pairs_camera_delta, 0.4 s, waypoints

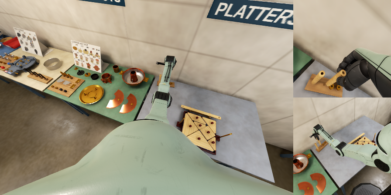R 204 -255 990, 0 53 85, 38 -78 49, 10, tips 19 39 148, 32 70 151, 8 67 149, -14 51 68. Base. Camera 1704, 0 -54 -84

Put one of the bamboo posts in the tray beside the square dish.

position x=+0 y=-21 z=-33 rotation rx=-0.1 ry=+0.0 rz=+0.0 grip=-10 thumb thumb_x=+2 thumb_y=+18 thumb_z=-6 index index_x=-3 index_y=-13 index_z=-5 middle middle_x=+0 middle_y=-6 middle_z=-3 ring ring_x=+0 ring_y=+0 ring_z=+0 | base forward=+0 left=+0 turn_left=+0.0
